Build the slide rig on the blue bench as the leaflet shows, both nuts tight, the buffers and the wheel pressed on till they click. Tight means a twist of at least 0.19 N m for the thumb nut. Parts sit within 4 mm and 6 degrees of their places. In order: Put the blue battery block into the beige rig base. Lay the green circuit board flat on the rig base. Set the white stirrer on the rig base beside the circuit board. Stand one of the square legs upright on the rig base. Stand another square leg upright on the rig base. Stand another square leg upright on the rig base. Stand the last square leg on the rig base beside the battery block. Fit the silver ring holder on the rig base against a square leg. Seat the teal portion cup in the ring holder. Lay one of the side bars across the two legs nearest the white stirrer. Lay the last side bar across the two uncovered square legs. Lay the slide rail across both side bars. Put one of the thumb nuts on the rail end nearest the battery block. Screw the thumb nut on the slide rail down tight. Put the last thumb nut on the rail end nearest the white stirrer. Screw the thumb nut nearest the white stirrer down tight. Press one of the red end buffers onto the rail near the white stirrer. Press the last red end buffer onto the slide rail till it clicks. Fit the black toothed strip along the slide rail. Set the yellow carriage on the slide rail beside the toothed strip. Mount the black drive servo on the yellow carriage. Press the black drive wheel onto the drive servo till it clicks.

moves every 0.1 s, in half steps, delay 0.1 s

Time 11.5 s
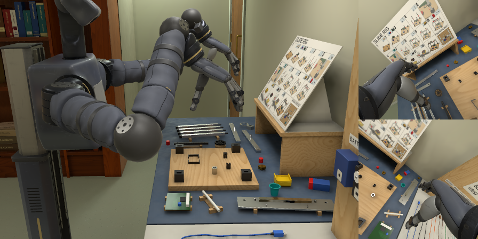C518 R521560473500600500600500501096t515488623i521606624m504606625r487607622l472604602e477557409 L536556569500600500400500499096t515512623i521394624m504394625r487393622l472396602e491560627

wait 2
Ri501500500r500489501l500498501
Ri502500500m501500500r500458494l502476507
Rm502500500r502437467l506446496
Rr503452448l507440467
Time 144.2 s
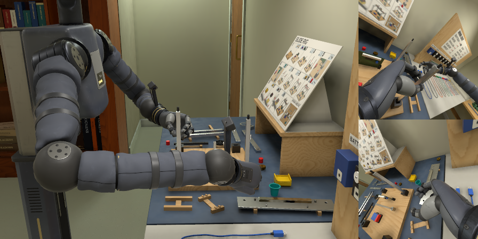C518 R534603460483547587597524506036t515522624i524572625m506573625r490540566l479539560e441567399 L496589501498520402400502502008t515465624i524442625m507442625r490457556l478458551e457592625

hold
hold
hold
L497502500
L496506499
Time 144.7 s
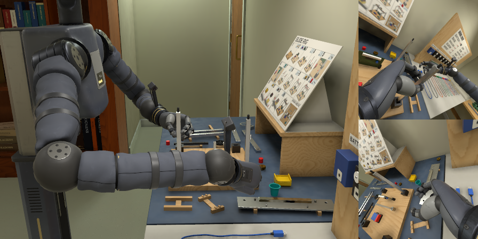C518 R534603460483547587597524506036t515522624i524572625m506573625r490540566l479539560e441567399 L496590501498520402400502502008t515465624i524442625m507442625r490457556l478458551e456592625

L497508500
L499506501
L499506501
L500506500
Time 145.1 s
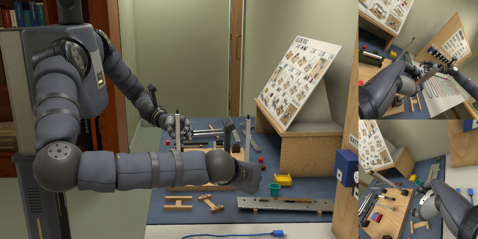C518 R534603460483547587597524506036t515522624i524572625m506573625r490540566l479539560e441567399 L496591501498520402400502502008t515465624i524442625m507442625r490457556l478458551e455593625

L500504500t502486496
L499504501
L500506500
L500506500
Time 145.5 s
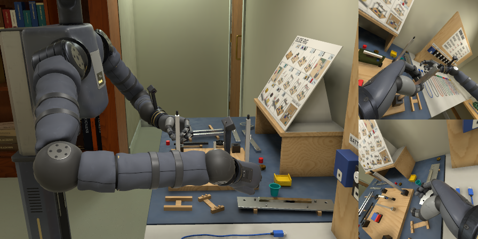C518 R534603460483547587597524506036t515522624i524572625m506573625r490540566l479539560e441567399 L496592501498520402400502502008t515464625i524442625m507442625r490457556l478458551e454594625

hold
hold
hold
L500504500
L499508501
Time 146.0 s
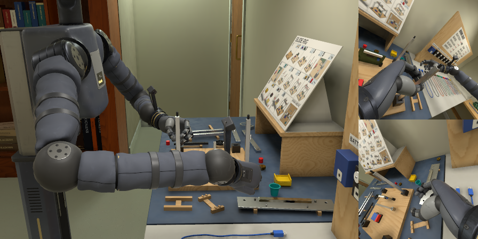C518 R534603460483547587597524506036t515522624i524572625m506573625r490540566l479539560e441567399 L496593501498520402400502502008t515464625i524442625m507442625r490457556l478458551e454594625

L499510501
L501510501
L501508501
L500510500e500500500
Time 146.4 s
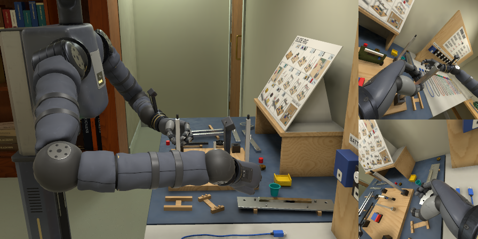C518 R534603460483547587597524506036t515522624i524572625m506573625r490540566l479539560e441567399 L496595501498520402400502502008t515464625i524442625m507442625r490457556l478458551e452595625

L500512500
L500510500
hold
hold
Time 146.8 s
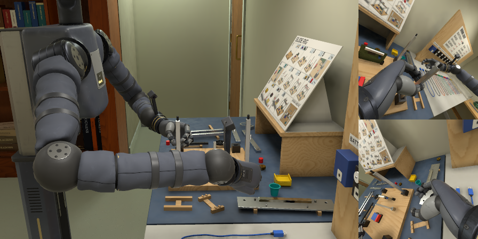C518 R534603460483547587597524506036t515522624i524572625m506573625r490540566l479539560e441567399 L496597501498520402400502502008t517464625i524441625m507442625r490457556l478458551e452595625

Lt499487495
hold
Lt499490497i499504499m499505498
Lt500497499i500501499m500502499
Lt500501500i500499500m500499500
Lt500502500i500498500m500498500
L500500500i500498500m500498500
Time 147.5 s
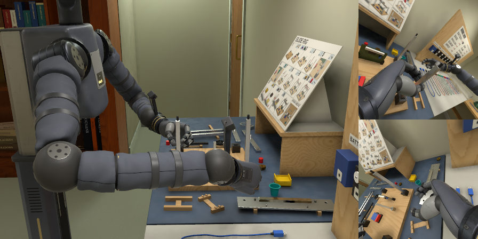C518 R534603460483547587597524506036t515522624i524572625m506573625r490540566l479539560e441567399 L496597501498520402400502502012t517466625i524440625m507440625r490457556l478458551e452595625

Lt500501500
Lt500505500i500496500m500496500
Lt499506500i500495501m500495500r500500503l500501501
Li500497501r500502506l501502505
Lt499502500r500501504l501503505
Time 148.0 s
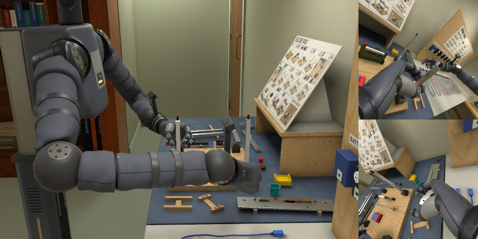C518 R534603460483547587597524506036t515522624i524572625m506573625r490540566l479539560e441567399 L496597501498520402400502502022t516471625i524435625m507435625r490457558l478459551e452595625

Lr500502505l501502505
Li500499500l500501504
Lt499503500i500497500m500497500r500502503l500500503
Lt499505500i500494500m500494500r500500502
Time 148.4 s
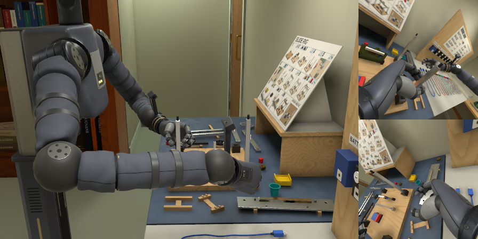C518 R534603460483547587597524506036t515522624i524572625m506573625r490540566l479539560e441567399 L496597501498520402400502502024t516473625i524434626m507434625r490460564l479461558e452595625

L500498500r500500502
Ll500500501
hold
hold
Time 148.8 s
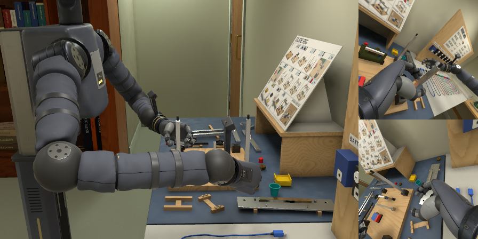C518 R534603460483547587597524506036t515522624i524572625m506573625r490540566l479539560e441567399 L496597501498520402400502502034t515477625i524428626m507428625r490460566l478461560e452595625

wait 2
L500500517
L501498537
L501488554
L498478565
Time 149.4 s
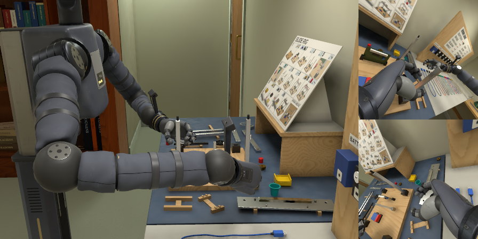C518 R534603460483547587597524506036t515522624i524572625m506573625r490540566l479539560e441567399 L496596508498520402400502502034t515477625i524428626m507428625r490460566l478461560e449592631

L498470565501498501500e488452561
L499468564504496504500e497444558
L509478562510490510500e501442554
L516488563514482517500i500501500m500501500e503442545
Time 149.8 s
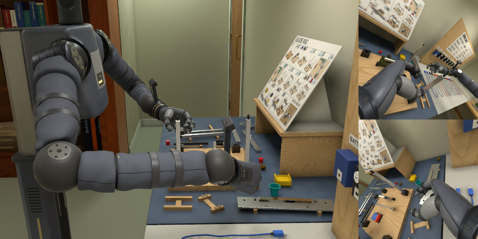C518 R534603460483547587597524506036t515522624i524572625m506573625r490540566l479539560e441567399 L496590522502524403400498498034t515477625i524428626m507428625r490460566l478461560e448580644

L518492565516480518500e502442541
L519494566516480518500e501440540
L522494566516482518500
L522492566517482520500
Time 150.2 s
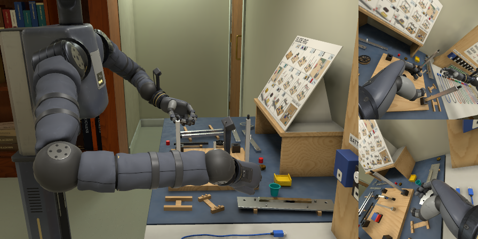C518 R534603460483547587597524506036t515522624i524572625m506573625r490540566l479539560e441567399 L501589537512537408403485482033t515478625i524429626m507429625r490460566l478461560e448567653

L524492565517480520500
L525492563516480518500
L525492563517480517500
L524490565519480518500t500499500
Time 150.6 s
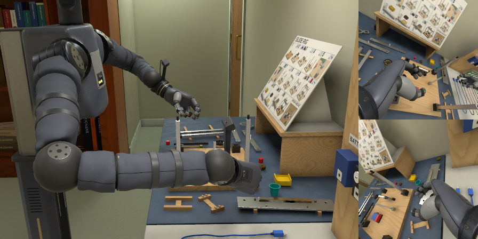C518 R534603460483547587597524506036t515522624i524572625m506573625r490540566l479539560e441567399 L507588551519550416410475465033t515478625i524429626m507429625r490460566l478461560e446556658

L521490565517482520500
L522490563516482518500
L524490562516480518500
L524492562517480520500i500501500m500501500
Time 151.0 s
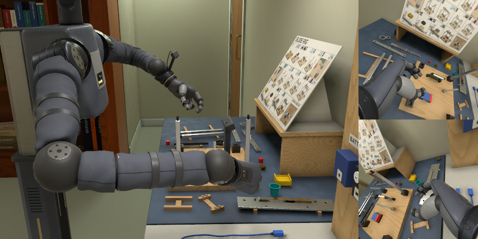C518 R534603460483547587597524506036t515522624i524572625m506573625r490540566l479539560e441567399 L511586566523563426420468449033t515477625i524429626m507429625r490460566l478461560e445548661

L524492565517480520500
L524494565517480520500e506476503
L524496562517480517500e510480498
L522502555517480517500
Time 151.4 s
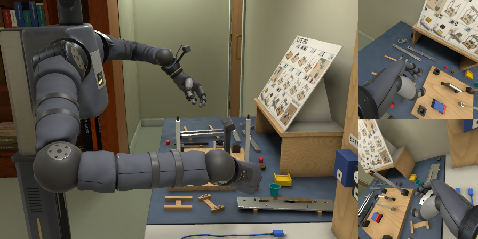C518 R534603460483547587597524506036t515522624i524572625m506573625r490540566l479539560e441567399 L517585580523575438434465433032t515477625i524430626m507430625r490460566l478461560e445543661

L518512542517482520500
L512518531517482520500
L509522528517480520500
L509522528517480520500t500499500
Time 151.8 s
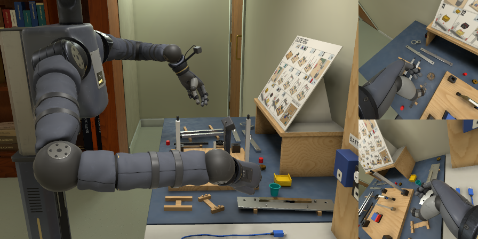C518 R534603460483547587597524506036t515522624i524572625m506573625r490540566l479539560e441567399 L519589589520585451450466420032t515477625i524430626m507430625r490460566l478461560e452544659

L509522528517480520500
L510522527517480517500
L513522527517480517500
L513524527517480520500i500501500m500501500
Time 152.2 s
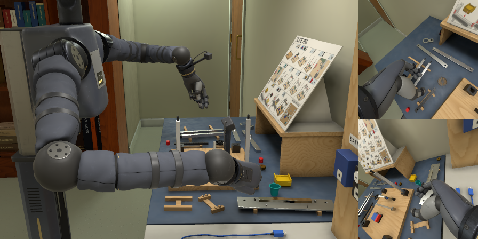C518 R534603460483547587597524506036t515522624i524572625m506573625r490540566l479539560e441567399 L521594596514593465468470410031t515476625i524430626m507430625r490460566l478461560e459547655

L510524527517480520500
L509522528519480518500
L510520530517480517500e532502478
L512522528516480518500t500499500e535494478
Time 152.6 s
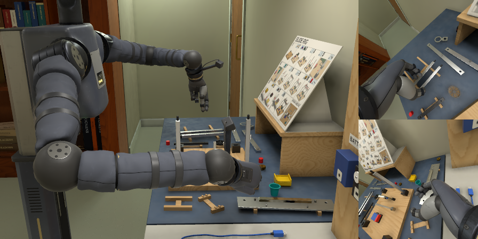C518 R534603460483547587597524506036t515522624i524572625m506573625r490540566l479539560e441567399 L523599603504598478486479403030t515476625i524431626m507431625r490460566l478461560e466549650

L513522527517482520500e536488477
L515522525517482520500e538486473
L515522525516480518500e536486471
L513522527516480518500i500501500m500501500e534488471
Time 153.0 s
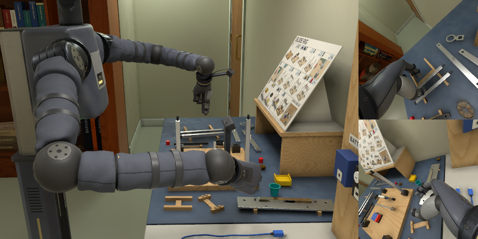C518 R534603460483547587597524506036t515522624i524572625m506573625r490540566l479539560e441567399 L526604609492599490502490401029t515475625i524431626m507431625r490460566l478461560e474546644

L512528525516482515500e532490473
L509538520513486513500t500498500i500501500e528494474
L506546511507492507500m500501500e520498480
L501548504i500501500e513498487
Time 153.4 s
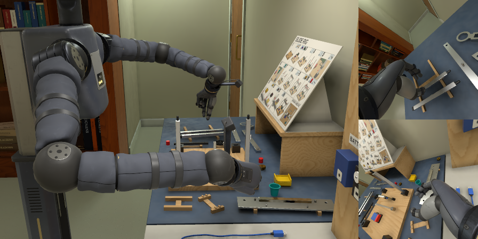C518 R534603460483547587597524506036t515522624i524572625m506573625r490540566l479539560e441568399 L527611613483599497513499401027t515474625i524432626m507432625r490460566l478461560e479545640

L499542501m500501500e506504491
L499528501
L499514501
hold
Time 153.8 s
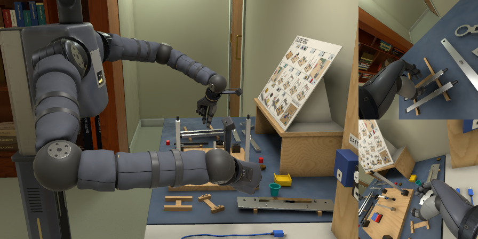C518 R534603460483547587597524506036t515522624i524572625m506573625r490540566l479539560e441567399 L527619614483598498513500401025t515473625i524433626m507433625r490460566l478461560e481545638

hold
hold
L500504500
L500508500
L500516500
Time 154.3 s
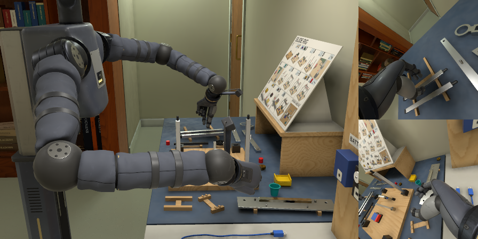C518 R534603460483547587597524506036t515522624i524572625m506573625r490540566l479539560e441567399 L527620614483599498513500401025t515473625i524433626m507433625r490460566l478461560e481546638

L500520500
L499522499
L500522497
L500520500
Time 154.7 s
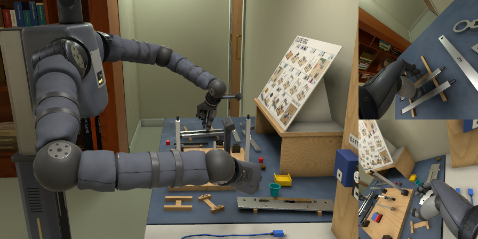C518 R534603460483547587597524506036t515522624i524572625m506573625r490540566l479539560e441567399 L527625613483599497513500401025t515473625i524433626m507433625r490460566l478461560e481548636

L500516500
L500512500
L500508500
hold
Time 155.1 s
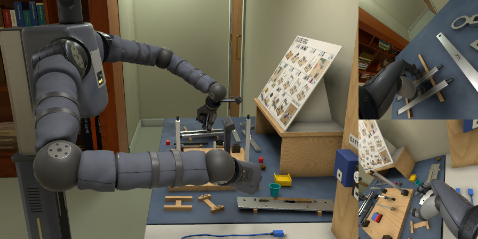C518 R534603460483547587597524506036t515522624i524572625m506573625r490540566l479539560e441567399 L528627613483599498513500401025t515473625i524433626m507433625r490460566l478461560e481550636

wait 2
Lt500494500i500506500m500505500
L500500500
Lt500494500i500506500m500505500
Lt500494500i500506500m500505500
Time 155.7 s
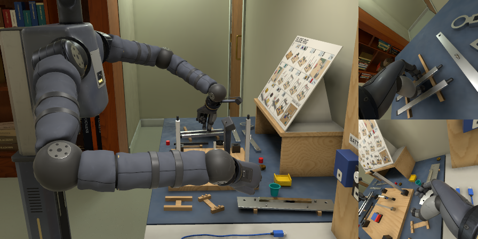C518 R534603460483547587597524506036t515522624i524572625m506573625r490540566l479539560e441567399 L528628613483599498513500401016t515468625i524438626m507437625r490460566l478461560e481550636

Lt500495500i500505500m500505500
Lt500498499i499502499m500501500
Lt500493497i499504498m500502498r500500499l500500499
Lt501487495i499506497m499504497r500500497l501500497
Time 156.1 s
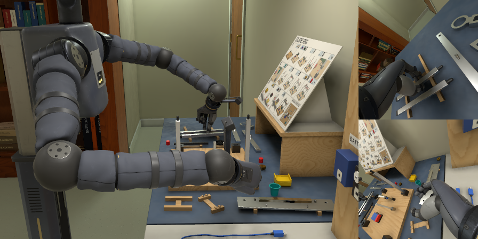C518 R534603460483547587597524506036t515522624i524572625m506573625r490540566l479539560e441567399 L528628613483599498513500401010t515466625i524441626m507440626r490460566l478461560e481550636

Lt501485495i499507497m499505497
Lm499506498r500500497l501499497
Lt502487496i498507498r500500497
Lr500500497l500500498
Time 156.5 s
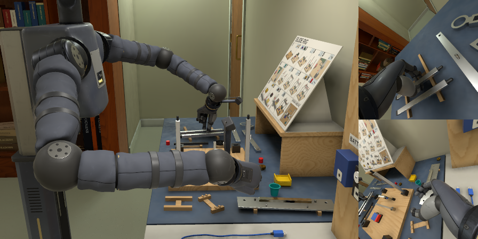C518 R534603460483547587597524506036t515522624i524572625m506573625r490540566l479539560e441567399 L528628613483599498513500401008t515464624i524442625m506441625r490460562l479460556e481550636

Lr500500497l500500498
L500492500
L499480499r500499497l500499498
L499464499499502499500
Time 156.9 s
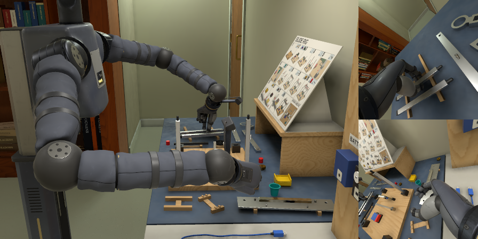C518 R534603460483547587597524506036t515522624i524572625m506573625r490540566l479539560e441567399 L527626613483599498513500401008t515464624i523442625m506441625r490460559l479460554e481549636

L499450499496504496500
L499442499493508493500r500499499l500499498
L497440497490514487500e475462537
L499444496486516483500
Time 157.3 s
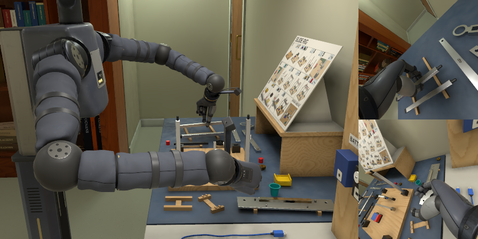C518 R534603460483547587597524506036t515522624i524572625m506573625r490540566l479539560e441567399 L527616613487599494508495400008t515464624i523442625m506441625r490459557l479459552e477543642

L501450493484516485500r499499499
L504458490484518485500
L507472487484518485500
L510478484484518482500
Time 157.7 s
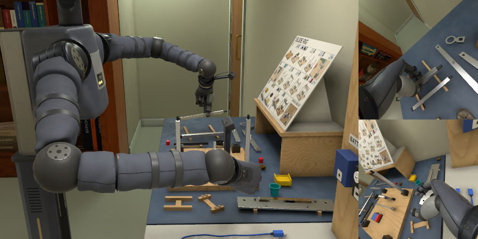C518 R534603460483547587597524506036t515522624i524572625m506573625r490540566l479539560e441568399 L528606611498599484494484401008t515464624i523442625m506441625r490458556l478459551e471539649

L510480481484516482500
L508480480484516482500
L507480482486518483500
L507480484484518485500
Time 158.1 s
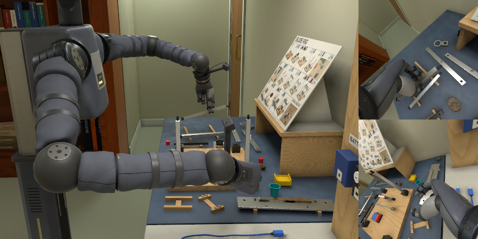C518 R534603460483547587597524506036t515522624i524572625m506573625r490540566l479539560e441568399 L531601606509596472479475406008t515464624i523442625m506441625r490458556l478459551e465538653

L508480486483516483500
L508480486484516482500
L511480483486518483500
L512480481486518483500
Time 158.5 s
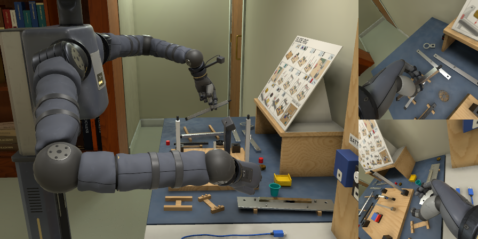C518 R534603460483547587597524506036t515522624i524572625m506573625r490540566l479539560e441568399 L533596602516590460463468413008t515464624i523442625m506441625r490458556l478459551e459537657

L514482483484518482500
L514482486483518483500
L513480484483516483500
L511480483486516483500
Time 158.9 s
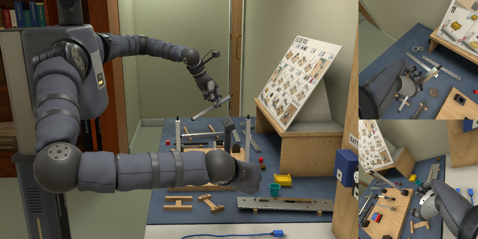C518 R534603460483547587597524506036t515522624i524572625m506573625r490540566l479539560e441568399 L536592598521582447447464423008t515464624i523442625m506441625r490458556l478459551e453537659

L512480481486518483500
L512480481484518482500
L510480481484516482500
L508482480483516483500e486494506
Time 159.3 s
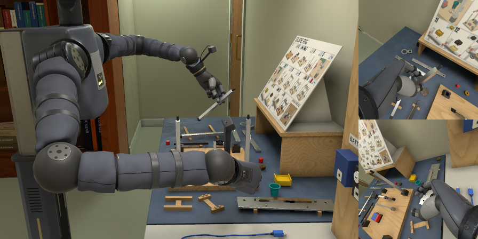C518 R534603460483547587597524506036t515522624i524572625m506573625r490540566l479539560e441568399 L539587593523573435433464435008t515464624i523442625m506441625r490458556l478459551e449537661

L508486477483518483500
L510488476486518483500
L508492472486516483500
L507494470484516482500
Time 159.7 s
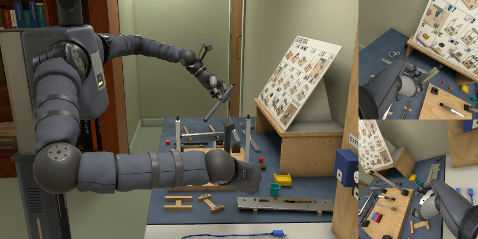C518 R534603460483547587597524506036t515522624i524572625m506573625r490540566l479539560e441568399 L541584588523562425421466449008t515464624i523442625m506441625r490458556l478459551e448538661

L508494469484516482500
L509494467484516485500
L509494467484518485500
L511496469484518482500
